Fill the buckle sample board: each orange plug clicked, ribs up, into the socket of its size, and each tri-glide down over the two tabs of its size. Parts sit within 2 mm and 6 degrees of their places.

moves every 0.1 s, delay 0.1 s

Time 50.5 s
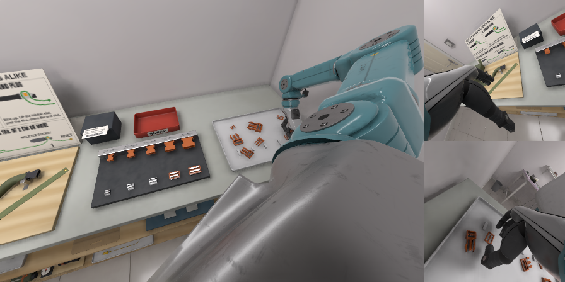C551 R582628359500600500512500401025t516518607i516574607m506544574e588534332 L385574255500600500575500434096t515512623i521394624m504394625e393575187 E451552

R499503501t500502500i500499500
R500504500t501507498i501494498m500500498
R500505499t500502500i500499500m500500501
R499505499t500503499i501495499m500500499
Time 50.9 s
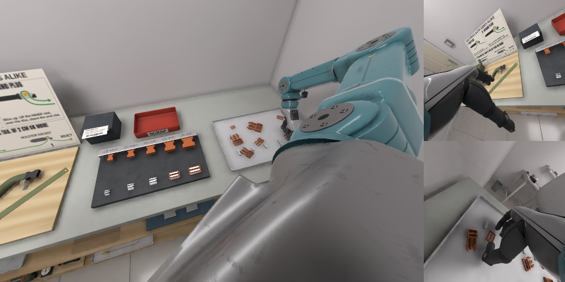C551 R582630359500600500512500401018t517524605i517569606m506544573e587536333 L385574255500600500575500434096t515512623i521394624m504394625e393575187 E451552

R499504500t500498501i500502501m500500501
R500502501
R501501501
hold
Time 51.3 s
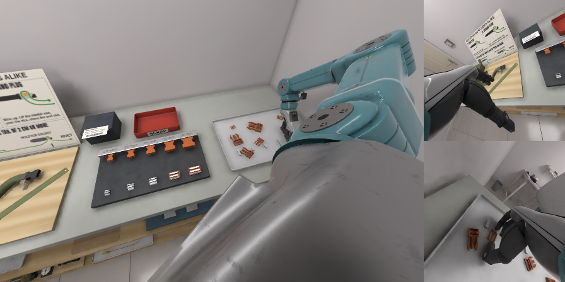C551 R582631359500600500512500401020t517522606i517571607m506544574e587536333 L385574255500600500575500434096t515512623i521394624m504394625e393575187 E451552

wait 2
R500500500t500505500i500496500
hold
Ri500496500
Rt501502500i501496500
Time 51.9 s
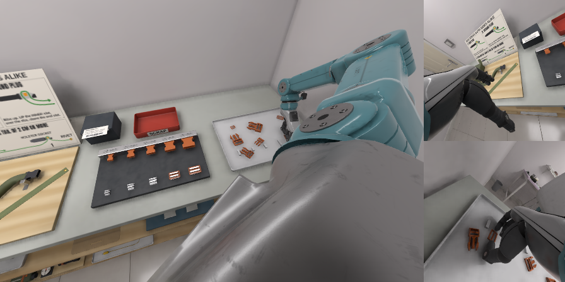C551 R582631359500600500512500401015t517526606i517568607m506544574e587536333 L385574255500600500575500434096t515512623i521394624m504394625e393575187 E451552

Rt501501500i501496500
Rt500502500i500496500
Rt500499500i499500500
Rt500500499i500499499m500500498
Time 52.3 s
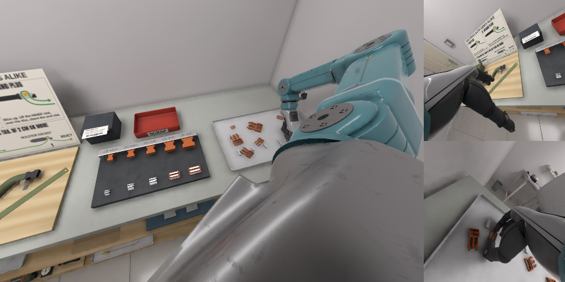C551 R582631359500600500512500401012t517527607i518565608m506544574e587536333 L385574255500600500575500434096t515512623i521394624m504394625e393575187 E451552

Rm500500497
Rt500502499i500497499m500500497
Ri500498500m500500497
Rt500502500m500500497
hold
